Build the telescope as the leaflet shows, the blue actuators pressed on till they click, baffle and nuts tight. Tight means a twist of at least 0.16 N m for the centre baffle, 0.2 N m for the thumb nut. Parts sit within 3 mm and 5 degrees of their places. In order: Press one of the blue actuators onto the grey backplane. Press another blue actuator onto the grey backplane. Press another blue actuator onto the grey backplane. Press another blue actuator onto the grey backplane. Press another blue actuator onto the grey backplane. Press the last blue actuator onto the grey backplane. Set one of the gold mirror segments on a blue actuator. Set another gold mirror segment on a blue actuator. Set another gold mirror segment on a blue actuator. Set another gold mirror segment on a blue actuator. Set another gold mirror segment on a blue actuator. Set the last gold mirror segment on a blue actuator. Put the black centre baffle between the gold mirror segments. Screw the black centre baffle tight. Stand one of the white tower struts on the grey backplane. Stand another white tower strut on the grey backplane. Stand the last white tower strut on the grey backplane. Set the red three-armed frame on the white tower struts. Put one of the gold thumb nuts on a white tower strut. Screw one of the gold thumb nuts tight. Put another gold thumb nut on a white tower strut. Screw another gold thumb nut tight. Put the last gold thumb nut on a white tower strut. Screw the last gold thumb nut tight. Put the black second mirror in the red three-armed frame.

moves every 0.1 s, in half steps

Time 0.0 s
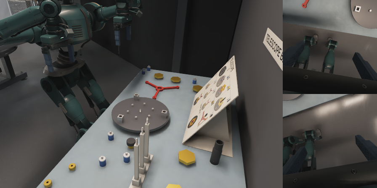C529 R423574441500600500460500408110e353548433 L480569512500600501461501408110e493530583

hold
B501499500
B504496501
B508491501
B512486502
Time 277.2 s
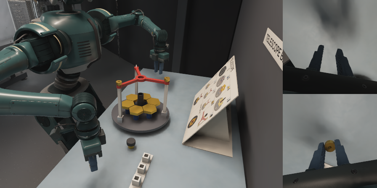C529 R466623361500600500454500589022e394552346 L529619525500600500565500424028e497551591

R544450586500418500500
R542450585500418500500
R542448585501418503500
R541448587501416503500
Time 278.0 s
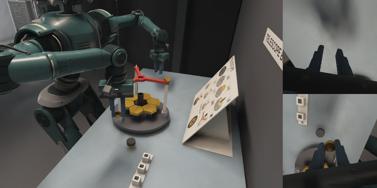C529 R482601398500600499401500487022e427539348 L529619525500600500565500424028e497551591

R531446589501418503500
R531448589500418500500e582458542
R531450591500418500500
R530450593500416500500
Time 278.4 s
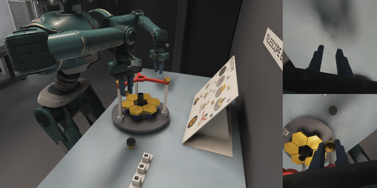C529 R489590417500600499426500433022e445531356 L529619525500600500565500424028e497551591

R529452595499416502500
R528454597499418502500
R525458599500416500500
R522466600500418500500e566482577
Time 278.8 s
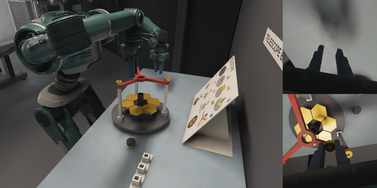C529 R494580438500600499478499402022e461526370 L529619525500600500565500424028e497551591

R520474604500418500500e563486582
R519480608499416502500e561494588
R513494610499414502500e557504590
R508506607500416500500
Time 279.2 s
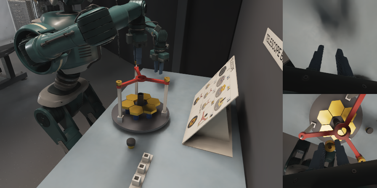C529 R498576460499600499538500408022e474525388 L529619525500600500565500424028e497551591

R503520603500420500500
R499530592500426500500
R499528564500448500500
R498520537500468500500
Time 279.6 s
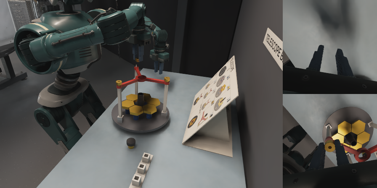C529 R498581479500600499578500438022e482529405 L529619525500600500565500424028e497551591

R500510515501486498500
hold
R500500500500500500500
hold
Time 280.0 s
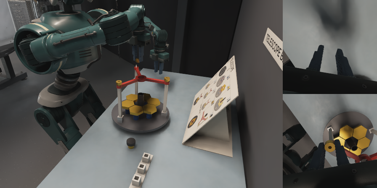C529 R498583481500600500582500443022e483530406 L529619525500600500565500424028e497551591

hold
R495500491500492500500
R491502485500486500500
R490502480500482500500
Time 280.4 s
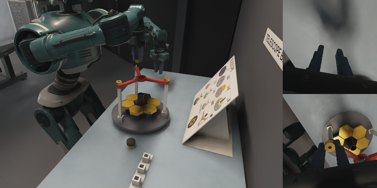C529 R497583480500600500584500446022e482530405 L529619525500600500565500424028e497551591

R491502481499484502500
R494502489499490502500
hold
R500508500
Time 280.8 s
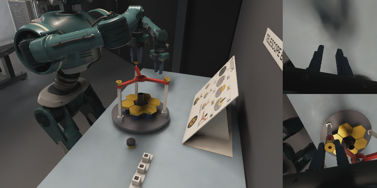C529 R495583477500600500589500454022e482531402 L529619525500600500565500424028e497551591

R500516500
R500522500
R500520500
R500512500
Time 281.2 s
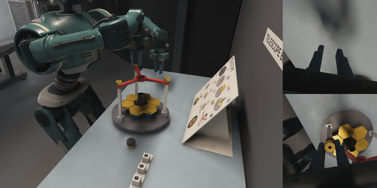C529 R495586477500600500589500454022e483533402 L529619525500600500565500424028e497551591

hold
hold
R501508498501544498500e496486500
R501508498501590498500
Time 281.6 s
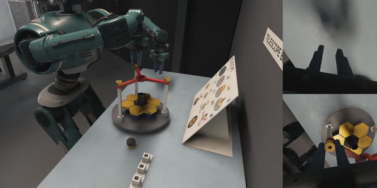C529 R495587477500600500578500437022e482532402 L529619525500600500565500424028e497551591

R501506498501610498500
R501506498501612498500
R501506498501614498500
R500506500502612496500e492474503
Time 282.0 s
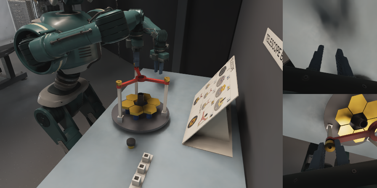C529 R495587477500600500518500402022e481528402 L529619525500600500565500424028e497551591

R500506500502612496500
R500506500503614499500
R500504500503614499500e489472506
R500504500503612499500
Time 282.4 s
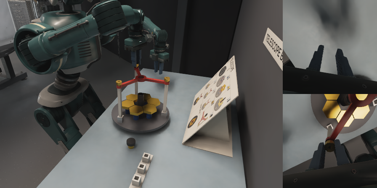C529 R495587476500600500434499425022e479522403 L529619525500600500565500424028e497551591

R500504500503612497500
R502504501502612496500e486466511
R502504501502612496500
R502502501503614497500
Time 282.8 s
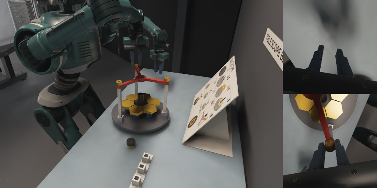C529 R495587476499600499401499485022e476515405 L529619525500600500565500424028e497551591

R502502501503612497500e481464513
R502502501502612496500
R502502501502614496500
R502500501502612496500
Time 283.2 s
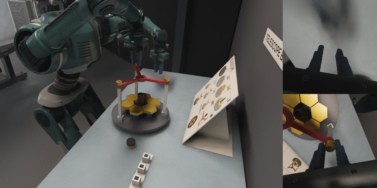C529 R495587477499600500428499569022e472508408 L529619525500600500565500424028e497551591

R503500499502612496500
R500500500502612496500e471460529
R500500500501612498500
R500498500501610498500
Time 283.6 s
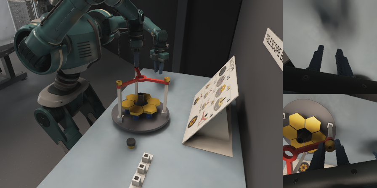C529 R495587477500600500491500600022e467501414 L529619525500600500565500424028e497551591

R500498500502608496500
R500498500502610496500e467464538
R500498500503612497500
R502496501503612497500
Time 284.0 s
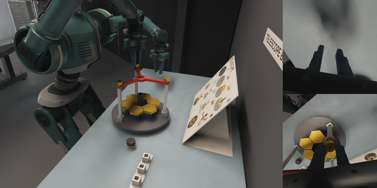C529 R495587476500600500572500569022e461494421 L529619525500600500565500424028e497551591

R502496501503610497500e474480532
R502496501503604499511e484488521
R502498501501566498500
R502498501501526498500
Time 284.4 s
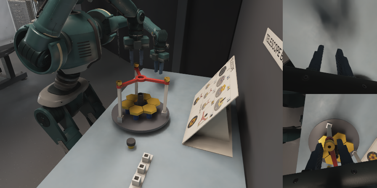C529 R496587477500600500599500517033e457491426 L529619525500600500565500424028e497551591

Re502502496
R498500499500492500500
R498500499499454502500
R500500500497412501500
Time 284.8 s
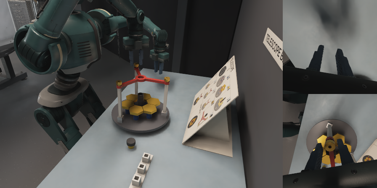C529 R495587477500600500593500537033e458492424 L529619525500600500565500424028e497551591

R500502500497392501500
R500502500497388501500
R500502500499386502500
R501502498499388502500
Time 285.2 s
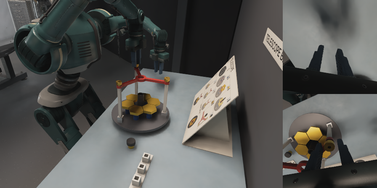C529 R495587477500600500536500593033e465498416 L529619525500600500565500424028e497551591

R501502498497388501500
R500500500497388501500
R500500500497386501500
R500502500497388501500
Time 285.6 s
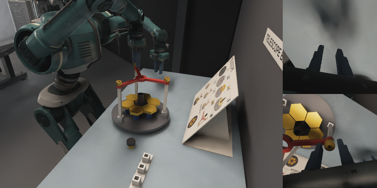C529 R496587476500600500456500590033e471506410 L529619525500600500565500424028e497551591

R500502500497388503500
R500500500497388503500
R500500500499386502500e516532485
R500500500499386502500
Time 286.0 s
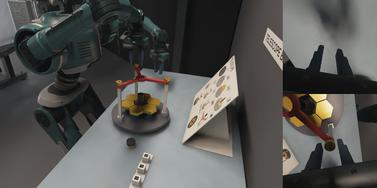C529 R496587476500600500404500529033e475514406 L529619525500600500565500424028e497551591

R500500500497388501500
R500502500497388501500
R500502500497386503500
R500500500497386503500
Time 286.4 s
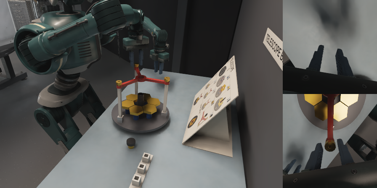C529 R496587476500600499414500450033e478521404 L529619525500600500565500424028e497551591

R499500502498388504500e511524496
R500500500498388504500
R500500500497388501500
R500502500497386501500
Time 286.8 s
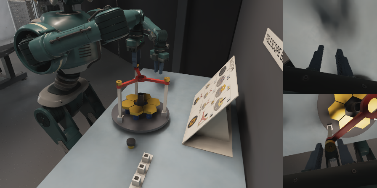C529 R496587476500600500478500403033e480526403 L529619525500600500565500424028e497551591

R499500502499384502500
R500500500498386504500
R500500500497388503500
R500502500497386501500
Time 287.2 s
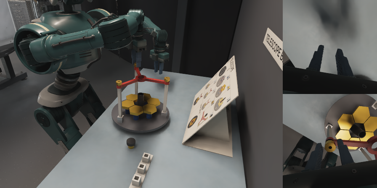C529 R496587477500600500557500418033e482532402 L529619525500600500565500424028e497551591

R500500500497388501500
R500500500497396501500e503512499
R499500502499432502500
hold
